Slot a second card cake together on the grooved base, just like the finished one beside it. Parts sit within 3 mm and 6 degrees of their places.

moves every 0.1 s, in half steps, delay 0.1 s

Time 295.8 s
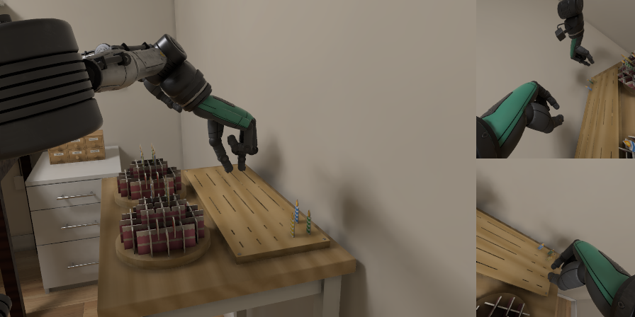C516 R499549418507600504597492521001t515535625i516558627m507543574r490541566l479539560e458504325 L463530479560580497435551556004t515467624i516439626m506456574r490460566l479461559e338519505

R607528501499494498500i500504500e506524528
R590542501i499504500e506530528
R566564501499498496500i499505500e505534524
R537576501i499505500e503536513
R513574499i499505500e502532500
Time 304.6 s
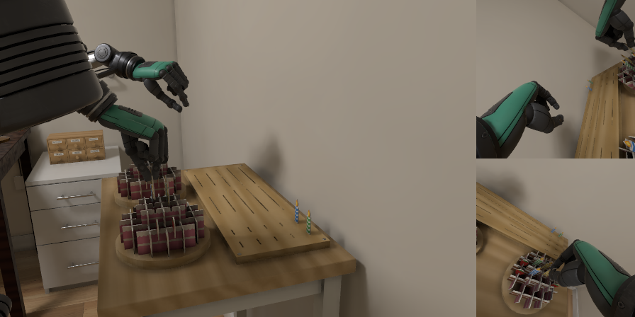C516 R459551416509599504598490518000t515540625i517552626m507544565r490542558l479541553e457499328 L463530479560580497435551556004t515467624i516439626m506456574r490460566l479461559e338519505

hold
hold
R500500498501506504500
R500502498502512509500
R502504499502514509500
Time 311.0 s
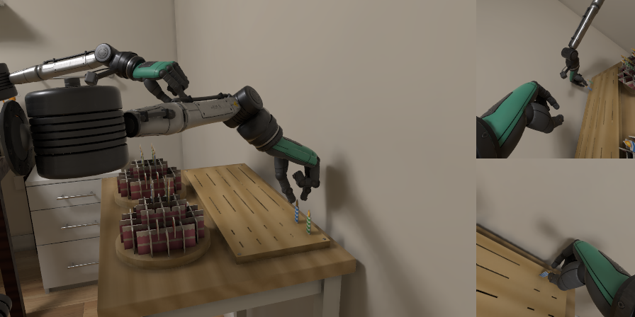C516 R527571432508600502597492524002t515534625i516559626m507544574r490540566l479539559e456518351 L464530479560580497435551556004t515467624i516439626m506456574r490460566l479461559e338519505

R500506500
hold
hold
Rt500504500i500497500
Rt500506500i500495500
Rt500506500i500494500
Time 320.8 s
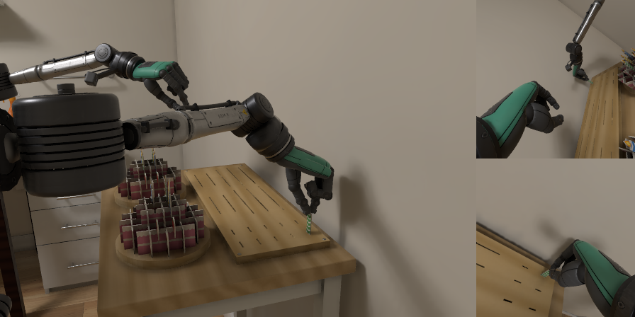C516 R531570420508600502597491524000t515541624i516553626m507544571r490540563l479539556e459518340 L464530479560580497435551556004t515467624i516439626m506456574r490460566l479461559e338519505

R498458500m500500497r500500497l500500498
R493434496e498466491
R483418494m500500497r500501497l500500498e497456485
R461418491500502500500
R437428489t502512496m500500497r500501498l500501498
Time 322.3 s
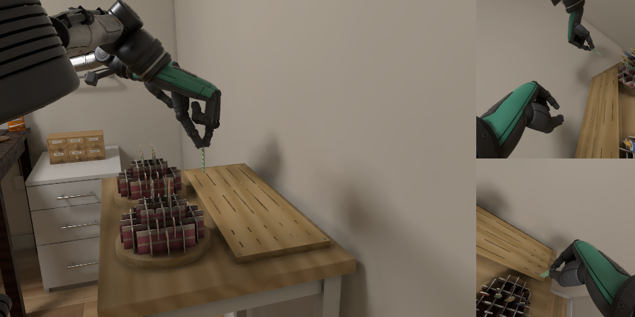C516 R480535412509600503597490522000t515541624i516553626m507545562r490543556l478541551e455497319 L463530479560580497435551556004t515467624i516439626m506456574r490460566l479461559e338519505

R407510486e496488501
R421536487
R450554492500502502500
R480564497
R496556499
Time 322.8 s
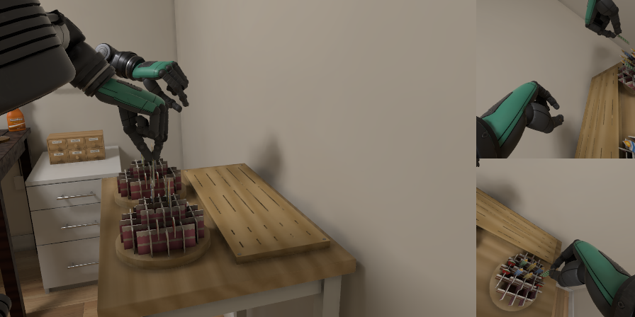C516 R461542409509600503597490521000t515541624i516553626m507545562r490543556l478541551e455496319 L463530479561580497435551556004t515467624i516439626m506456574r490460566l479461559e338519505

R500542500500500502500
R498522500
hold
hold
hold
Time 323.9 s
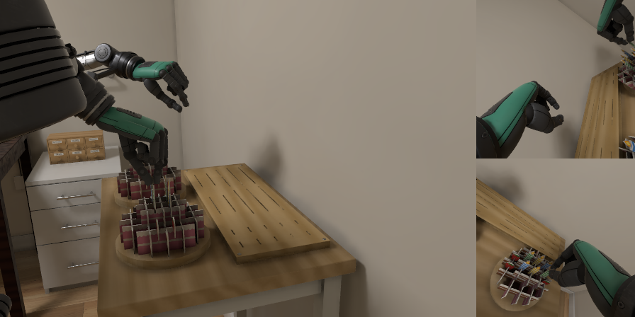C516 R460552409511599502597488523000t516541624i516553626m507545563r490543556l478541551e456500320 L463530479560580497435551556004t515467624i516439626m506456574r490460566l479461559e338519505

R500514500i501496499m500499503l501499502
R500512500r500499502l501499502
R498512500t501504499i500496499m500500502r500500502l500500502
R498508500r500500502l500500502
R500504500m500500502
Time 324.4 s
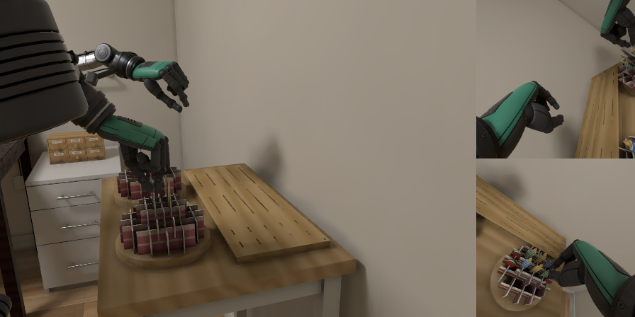C516 R460555409511599502597488523000t516540625i517554626m507544567r490541560l479540554e457501320 L463530479560580497435551556004t515467624i516439626m506456574r490460566l479461559e338519505

R500502500
hold
Rt501503499i501497499r500499501
Ri500497499
Rt500501500i500499500r500501500
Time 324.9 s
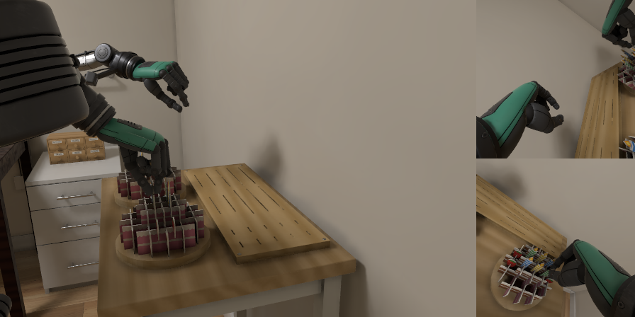C516 R460556409511599503597488523000t516540625i516554626m507544569r490541561l478540556e457501321 L463530479560580497435551556004t515467624i516439626m506456574r490460566l479461559e338519505

Rt500499500i500501500r500501499
Rt500499500i500501500
Rt500498500i500502500
Rt500497500i499503500
Rt500496500i499505500m500500501r500500501
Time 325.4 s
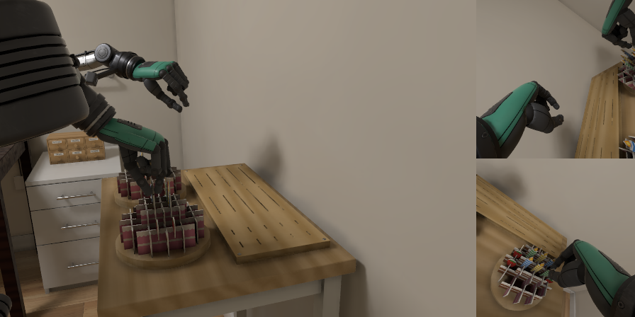C516 R460556409511599503597488523000t515539625i516555626m507544569r490542561l478540556e457501321 L463530479560580497435551556004t515467624i516439626m506456574r490460566l479461559e338519505

Ri500503500m500500503r500500502l500500502
Rr500499503
Rr500499503
R500496500m499500502r500499503l500500501
R500482500
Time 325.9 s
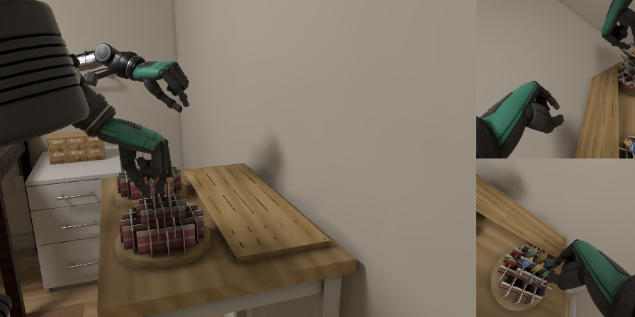C516 R460556409511599503597488523002t515535625i516559626m507544572r490541564l478540557e457501321 L463530479560580497435551556004t515467624i516439626m506456574r490460566l479461559e338519505

R499466498
R500450482m500500501l500499501
R503442462
R507450438e482488430
R507466417l501500501e474496410
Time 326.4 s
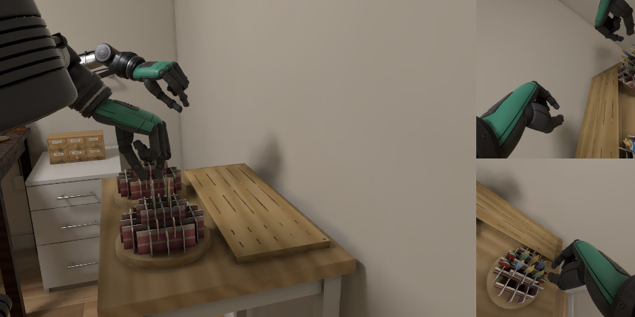C516 R461546405512599503597488523002t515535625i516559626m506543574r490540566l478539559e455498316 L463530479561580497435551556004t515467624i516439626m506456574r490460566l479461559e338519505

R509480410e468508400
R510488414e464516407
R510494424e464520417
R507494436
R505494452
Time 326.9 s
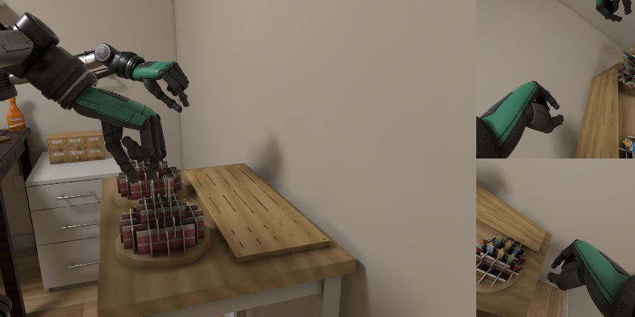C516 R463541384511599503597488523002t515535625i516559626m506543574r490540566l479539560e447501292 L463530479561580497435551556004t515467624i516439626m506456574r490460566l479461559e338519505

R504498464
R503498480
hold
hold
hold
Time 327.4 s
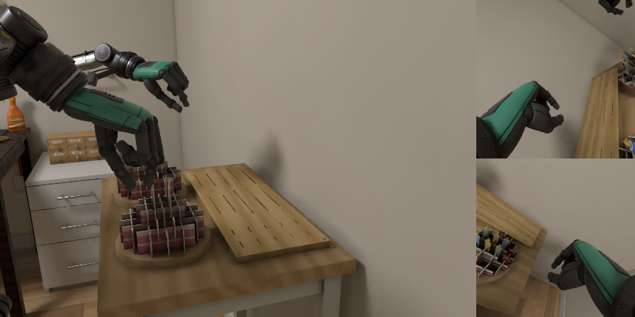C516 R464540375511599503597488523002t515535625i516559626m506543574r490540566l479539560e442504283 L463530479560580497435551556004t515467624i516439626m506456574r490460566l479461559e338519505

hold
hold
hold
hold
hold
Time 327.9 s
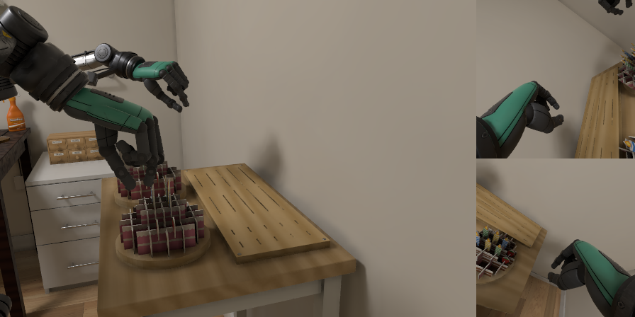C516 R464540376511599503597488523002t515535625i516559626m506543574r490540566l479539560e442504283 L463530479560580497435551556004t515467624i516439626m506456574r490460566l479461559e338519505

hold
hold
hold
hold
hold
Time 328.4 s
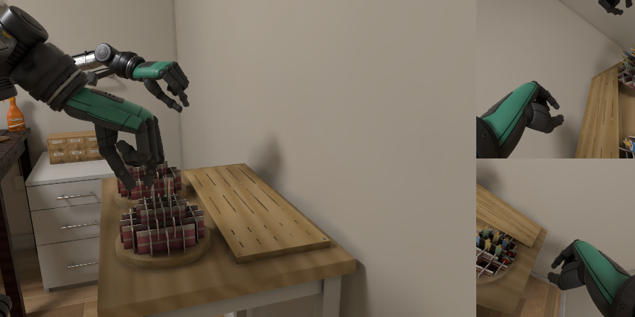C516 R464540376511599503597488523002t515535625i516559626m506543574r490540566l479539560e442503283 L463530479560580497435551556004t515467624i516439626m506456574r490460566l479461559e338519505

done
